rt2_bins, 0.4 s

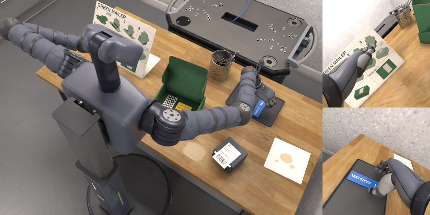R 685 -417 831, 24 -4 -97, -1 -100 4, 60, tips 15 10 124, 21 84 126, 4 84 125, -13 84 121, -27 85 109. L 402 343 917, 25 -7 -97, -93 26 -26, 29, tips 55 -104 74, 27 -144 97, 4 -153 102, -18 -145 98, -40 -123 86. Base. Camera -338 -490 2063, 45 32 -83, 59 -81 0

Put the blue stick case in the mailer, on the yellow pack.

0 128 127 91 128 129 125 114 128 129 128 128 125 128 128 125 128 128 128 128 128 128 128 128 128 128 128 128 128 178 128 128 128 128 128 128 128 128 128 128 128 128 128 128 128 128 128 128
